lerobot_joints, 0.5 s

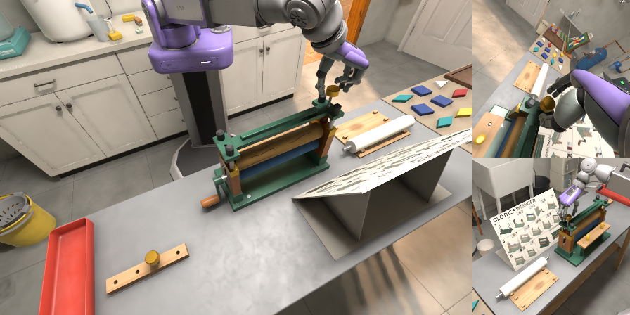R joints -36 99 160 34 -85 -68, 522 473 277, 0 0 -100, -25 97 0, 47, tips 15 17 122, 24 78 123, 7 78 123, -9 31 78, -18 33 69. Torso joints 654. Base. Camera 991 240 586, -65 -4 -76, 2 100 -7
{"j1.pos": -35.6, "j2.pos": 99.5, "j3.pos": 160.5, "j4.pos": 34.4, "j5.pos": -85.3, "j6.pos": -67.5, "grip.pos": 50, "thumb_x.pos": 15.0, "thumb_y.pos": 16.7, "thumb_z.pos": 122.0, "index_x.pos": 23.9, "index_y.pos": 78.2, "index_z.pos": 123.0, "middle_x.pos": 6.7, "middle_y.pos": 78.4, "middle_z.pos": 123.0, "ring_x.pos": -8.7, "ring_y.pos": 31.4, "ring_z.pos": 78.0, "little_x.pos": -18.0, "little_y.pos": 32.5, "little_z.pos": 69.2, "t1.pos": 653.7, "forward.pos": 0.0, "left.pos": 0.0, "turn_left.pos": 0.0}

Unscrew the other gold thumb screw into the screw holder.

{"j1.pos": -36.5, "j2.pos": 99.8, "j3.pos": 133.5, "j4.pos": 29.6, "j5.pos": -77.4, "j6.pos": -53.7, "grip.pos": 50, "thumb_x.pos": 15.1, "thumb_y.pos": 16.8, "thumb_z.pos": 122.1, "index_x.pos": 23.9, "index_y.pos": 77.7, "index_z.pos": 123.0, "middle_x.pos": 6.7, "middle_y.pos": 78.3, "middle_z.pos": 123.0, "ring_x.pos": -8.8, "ring_y.pos": 31.1, "ring_z.pos": 77.6, "little_x.pos": -17.8, "little_y.pos": 32.8, "little_z.pos": 69.8, "t1.pos": 653.7, "forward.pos": 0.0, "left.pos": 0.0, "turn_left.pos": 0.0}
